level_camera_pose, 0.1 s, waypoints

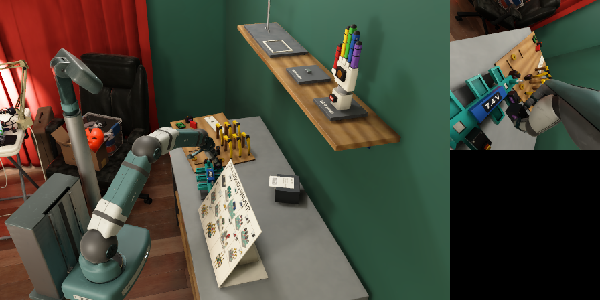R -32 1116 1471, 48 88 -5, -13 13 98, 6, tips 16 31 124, 15 61 125, 6 45 63. Base. Camera 1258, 0 58 81, 100 0 0
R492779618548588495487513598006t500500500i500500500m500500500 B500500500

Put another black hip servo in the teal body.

R493789617548587494487514598000t502519494i503482493 B501500500
